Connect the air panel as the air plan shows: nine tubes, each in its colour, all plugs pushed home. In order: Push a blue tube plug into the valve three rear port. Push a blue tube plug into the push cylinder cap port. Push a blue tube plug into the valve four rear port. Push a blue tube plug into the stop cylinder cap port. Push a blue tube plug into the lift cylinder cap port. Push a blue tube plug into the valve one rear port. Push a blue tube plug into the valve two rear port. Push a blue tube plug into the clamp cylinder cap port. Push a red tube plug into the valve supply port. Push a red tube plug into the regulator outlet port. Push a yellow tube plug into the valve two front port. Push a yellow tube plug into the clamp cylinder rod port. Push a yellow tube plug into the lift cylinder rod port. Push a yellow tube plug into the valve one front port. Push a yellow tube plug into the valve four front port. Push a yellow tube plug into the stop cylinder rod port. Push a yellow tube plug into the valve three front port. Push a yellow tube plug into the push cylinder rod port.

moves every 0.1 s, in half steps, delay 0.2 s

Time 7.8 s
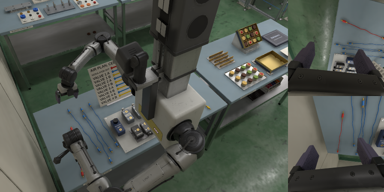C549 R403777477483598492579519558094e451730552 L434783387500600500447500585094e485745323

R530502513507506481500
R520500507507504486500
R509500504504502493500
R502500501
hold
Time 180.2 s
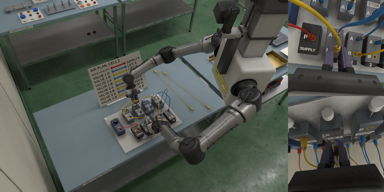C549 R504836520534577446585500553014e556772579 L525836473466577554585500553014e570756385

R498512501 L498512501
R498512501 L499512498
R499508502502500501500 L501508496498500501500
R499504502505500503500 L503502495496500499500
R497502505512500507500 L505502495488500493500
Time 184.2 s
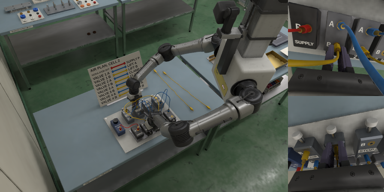C549 R503843521512597481585500553014e554768581 L527842470487597520585500553014e557746402

L502500499504500501500
L502502499507500504500
L502502499505500505500
L500504500
hold
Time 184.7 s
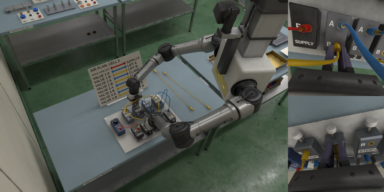C549 R503843521511598481585500553014e554768581 L527842470485596523585501553014e558747400

L500506500
L501508502493500496500
L501508502490500494500
L500512500505500503500
L501516498517500510500
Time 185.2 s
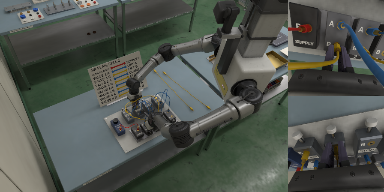C549 R503843521511598481585500553014e554768581 L527842470487597520585501553014e557747401

L502516499502500501500e501506504
L500516500483500490500
L500514500493500496500
L502512499510500506500
L502512499507500504500
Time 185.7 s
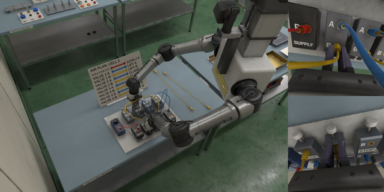C549 R503843521512598481585500553014e554768580 L527843470486597521585500553014e557747402

L502510499495500497500
hold
hold
L502504499
L502496499
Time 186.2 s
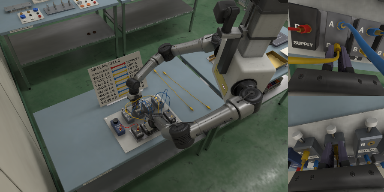C549 R503843521512598481585500553014e554768580 L527843470484596524585501553014e558747400

hold
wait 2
R500502500 L502500499
R500506500 L502504499
R500508500 L502506499
hold
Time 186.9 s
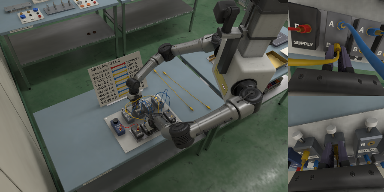C549 R503843521512597481585500553014e554768580 L527843470484596523585501553014e558747400

R500504500 L502502499
R500502500501500502510 L502500499499500498510
hold
hold
hold
hold
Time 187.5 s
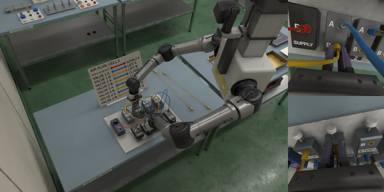C549 R503843521512597481585500553014e554768580 L527843470485596524585500553014e558747400

R502500499
R501496502 L499494498
R495476512 L506474490e498476486
R489452520 L510452483498500501500e499456473
R485430521502500501500 L511430480495500497500
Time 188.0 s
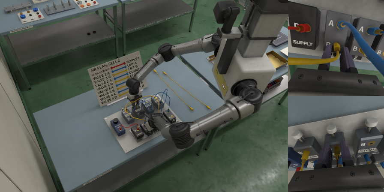C549 R503842522512597481585500553024e554768581 L527842470485596523585500553024e558747400

R487416520505500503514 L510416483493500496514
R490408515507500504500 L507410488490500494500
R496408509509500504500 L505408495487498491500e494426493
R503410503512500505500 L509408502487498489500e491428506
R510418499512498505500e494476510 L519414507485498490500e493434512
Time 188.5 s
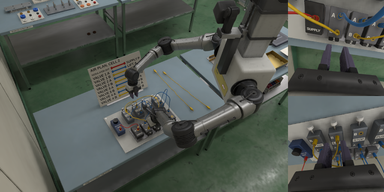C549 R499823527509598484585501553024e553758589 L530823466487597518585501553024e558732393

R528442495510492506500e496466516 L547440514487494491500e495452514
R545470492507488504500 L577468519490488492500e493472519
R552484492507486504500 L592484521492486492500e493486514
R551494490507486502500 L594492520492486494500e491496521
R549496489505486503500 L590496518495488495500e491502521
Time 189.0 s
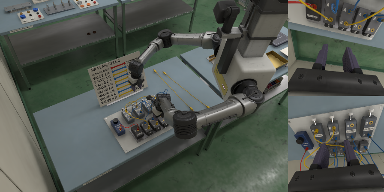C549 R505804526504600494582500557038e551748594 L540804468495600506581500558038e556717396

R544496493505486503500 L579496516495488495500
R535498493503490503500 L568500513495490495500
R530500494502492501500 L553500511497492497500
L531500506
R504500499
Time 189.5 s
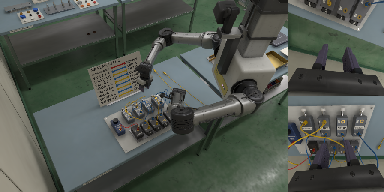C549 R517803524500600499574500567038e553748597 L563803473499600500574501567038e553718401

R500500500
hold
hold
hold
B497498499
B488494494
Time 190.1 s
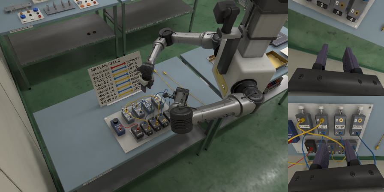C549 R520803523500600500573500569038e553748597 L567803474500600500573500569038e553719402

L503500503 B477489489
B466482483
B457477479
B450474476
B447470474
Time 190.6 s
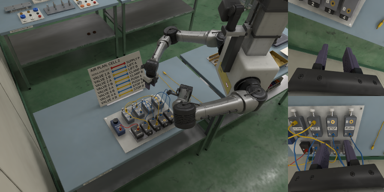C549 R531803535500600500576500566038e572748610 L577802484500600500575500566038e562719416

B448468474
B451470475
B457472478
B465476482
B474482486
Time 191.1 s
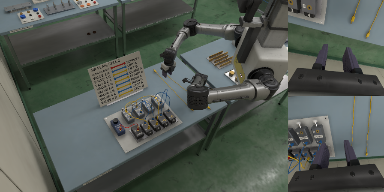C549 R561803563500600500581500559038e603748631 L602803507500600500581500559038e578719438

B485489491
hold
hold
hold
hold
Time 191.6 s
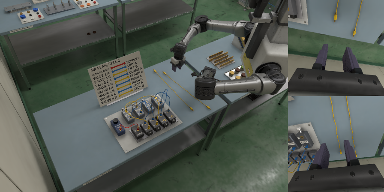C549 R576803576500600500584500555038e621748643 L614803518500600500584500555038e587719451

hold
hold
hold
hold
R484510527507500504500 L499510504493500496500
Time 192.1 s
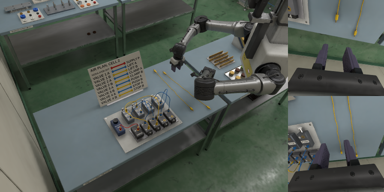C549 R575803575500600500584500555038e621748642 L613803518500600500584500555038e587719450

R467520554515500509500 L496520507485500491500
R455526572518500512500 L493528512482500488500
R450530577521500515500 L492532510479500485500
R449536582523500517500 L492536510477500485500
R448538584523500517500 L493538512477500485500
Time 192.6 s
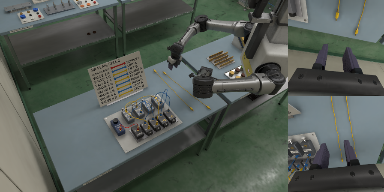C549 R569806585495600509584500555038e622748644 L612806519505599491583500555038e586721456

R450542584525500516500 L492542510477500485500
R451546581525500516500 L492546510477500485500
R452550577523500517500 L494550510477502483500
R454554574523500517500 L494554510475502484500
R458562567525500516500 L496560509476500486500e514554554
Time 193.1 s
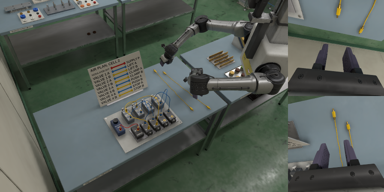C549 R555818607481593530584499555038e623750644 L610818522520593470583500555038e586731469

R464566557523500517500 L496566507478500487500e518556553
R472566543520498513500 L497566505483500490500e522564542
R481562530515498510500 L499562504485500491500e527574522
R490554515511500510500 L498552501490500492500e525564516
R495544505508500506500 L500542500493500496500
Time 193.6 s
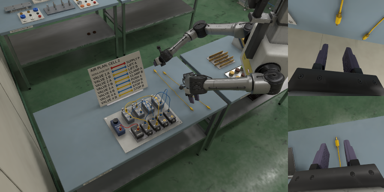C549 R544834625469581549584499555038e621758637 L609835524532581451584500555038e590747483

R498524501 L499524498
R499508498501500502500
R498500501501500502500
hold
R500502500500500500492 L500502500500500500492
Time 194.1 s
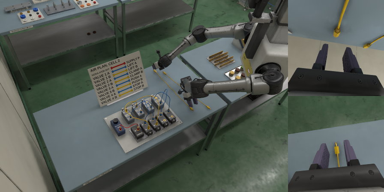C549 R542843627465577554584500555038e620763632 L609844524535577446584500555038e595757486

R499516498 L498514499
R497530497 L496528499e513528501
R498536494 L497534497e516538498
R499536496 L499536496e516536500
R499528498 L498528499
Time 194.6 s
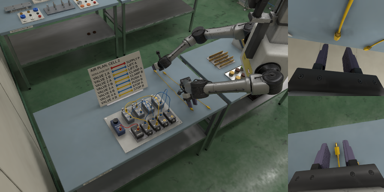C549 R542847627465577554584500555030e620765629 L608847524535577446584500555033e596760486

R500520500 L498520501
R500510500
hold
hold
R500500500500502500470 L498500501500500500470
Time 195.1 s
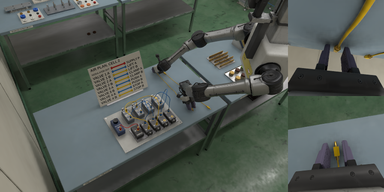C549 R542854627465577554584500555030e620769624 L608853524535577446584500555030e599766486

R500500500
hold
hold
hold
hold
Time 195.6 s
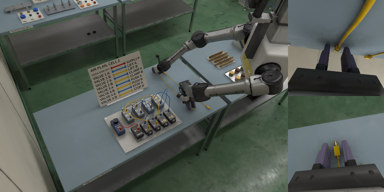C549 R542854626465577554584500554030e620769624 L608853524535577446584500555025e599766486

hold
hold
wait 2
R503486497486504495500 L497488505514504505500
R506472492472506489500 L494474510528508511500
R505466488467508486500e501468535 L489466513533508514500
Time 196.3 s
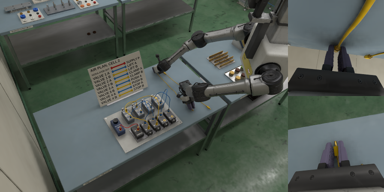C549 R542854626465577554584500554014e619769624 L608853524535577446584500555014e599766486

R508470483467508486500 L490468515532508512500
R509472481467508486500 L491470515532508512500
R512472482467508486500 L492470517533508514500
R512470482467510486500 L489470520533508514500
R511470480467510486500 L487472520532508512500
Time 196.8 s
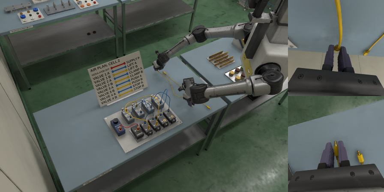C549 R544846623478592532588504547014e621763633 L606845527522592469588495547014e593756475

R511470480468508488500 L489472520532508512500e491476465
R513470478468508488500 L489468520532510512500
R515464477467508486500 L487464520532510512500
R514458474467508486500 L485458521533508514500
R516452473467508486500 L485450521533508514500
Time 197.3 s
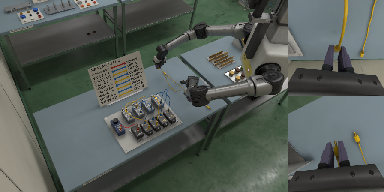C549 R547837618492600503592506538014e623760638 L603837533508600498592494538014e590749464

R517446471467508486500 L482446519532508512500
R518438468467508486500 L480440520532508512500
R520432468467508486500e512482524 L480432518533508514500e501472456
R522428465468508488500e512480524 L480426518532508512500
R522424465470508487500 L477424516530508511500
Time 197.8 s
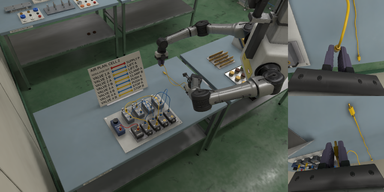C549 R552823610504596472596504529014e626757643 L598823538496596528596496529014e590744452

R520432468474506488500 L479430514525506510500
R516444475479504491500 L484444510519506509500
R509468485488504495500 L491468506512504505500
L499490502
hold
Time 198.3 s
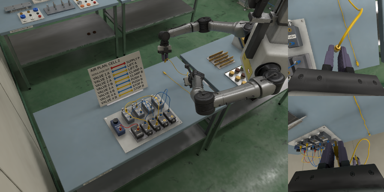C549 R557804601511585449598501522014e629753649 L592804542489585552598500521014e590737442

hold
R500500500
hold
hold
L498502499
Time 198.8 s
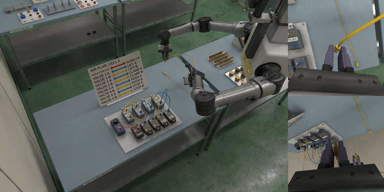C549 R558803600511584447598500521014e630753649 L592802543489584553598500521014e591737441

hold
L500500500
hold
hold
hold
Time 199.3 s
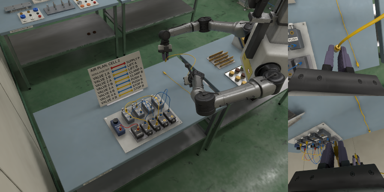C549 R558803600511584447598500521014e630753649 L592803543489584553598500521014e591737441

B502502504
B507505516
B514510533
B520515548
B526517559
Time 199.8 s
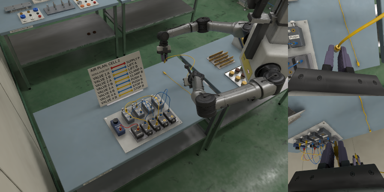C549 R554803595513584448597500524014e626753647 L590803539487584553597500524014e591737438

B529517565
B529516564
B527513558
B522510547
R501500504500500500500 B515506533
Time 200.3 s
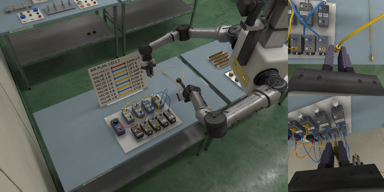C549 R526803551525584452589500546014e587753620 L574802505475584548589500546014e598737409

B507502516
hold
hold
hold
hold
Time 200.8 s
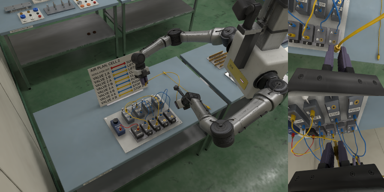C549 R518803536529584454585500553014e569753606 L570803493472584546585500553014e603737397

hold
hold
hold
R503530495498500499508 L499530504502500501508
R506564490495500495500 L496564509505500505500
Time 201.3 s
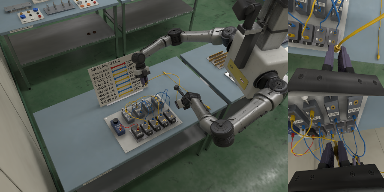C549 R518803536529584454585500553014e570753606 L570803493472584546585500553014e603737397

R511588487492500494500 L497586511508498506500
R510594485491500496500 L493592512510498506500
R508590483491500496500 L491590515508500506500
R509578485493500496500 L493580512507500504500e514560521
R507562488495500497500 L492562510505498505500e511546520
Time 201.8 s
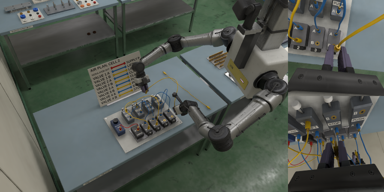C549 R520823533532580449585500553014e571763600 L569822496468580551585500553014e606752400

R506548490496500499500 L494546508505498503500
R503526495498500499500 L497526505502500501500
hold
hold
hold
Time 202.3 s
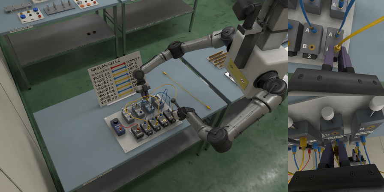C549 R522836530535576445585500553014e573770592 L568835498466577554584500554014e609764405

hold
hold
hold
L501498502
hold
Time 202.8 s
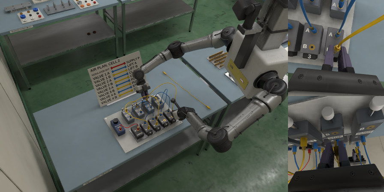C549 R522835530534576446585500553014e573770592 L568835498466577554584500553014e609764405

hold
hold
hold
hold
R501510502 L499510498
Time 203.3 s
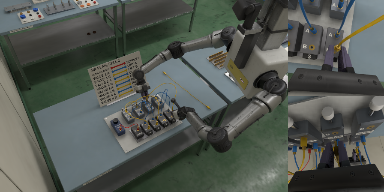C549 R522835530534576446585500553014e573770592 L568835499466577554584500553014e609764405

R501520504 L499520498
R502522501 L502520499
R502518501 L500516500
R500512500 L500514500
R498510501 L500512500
